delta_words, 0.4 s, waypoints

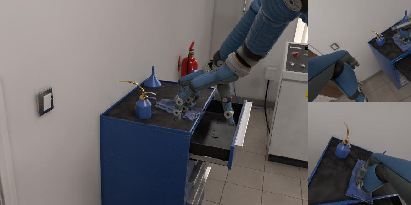R 196 639 1568, -2 100 3, -69 -4 72, 0, tips 25 66 197, 37 85 200, 7 84 199, -22 84 194. L 209 501 1137, 0 100 0, 94 0 -33, 154, tips 26 17 196, 37 -167 198, 7 -168 200, -22 -169 194. Camera 840, 1 37 93, 100 -4 0

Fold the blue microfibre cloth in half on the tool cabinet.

R left 23 up 3 away 23 open 13t501487501i500513502m500512501r500511500 L right 0
